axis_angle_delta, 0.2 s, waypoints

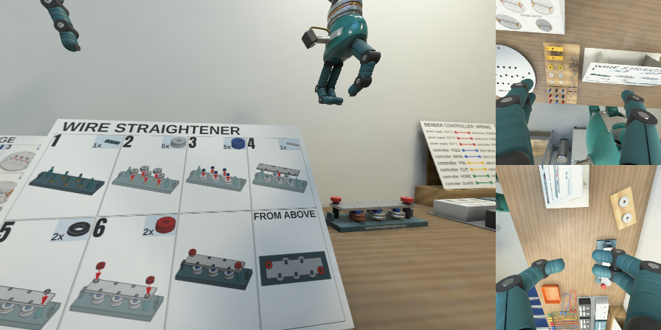R 499 -252 317, 0 -1 -100, 100 0 0, 36, tips 0 -27 129, 12 26 131, -12 26 131. L 488 286 376, 0 0 -100, 0 -100 0, 126, tips 0 75 145, 12 -74 147, -12 -74 147. Base. Head -9 2. Camera 197 -12 200, 99 -15 -4, -15 -99 0

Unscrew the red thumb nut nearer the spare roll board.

right position: 0.0 -0.2 0.0; rotation: 0.84 -0.29 0.45 0.7; gripper: 3.6; thumb: 0.0 0.1 0.0; index: 0.0 0.0 0.0; middle: 0.0 0.0 0.0
left position: 0.0 -0.2 0.1; rotation: 0.65 -0.68 -0.34 0.1
base: 0.6 -5.2 1.5
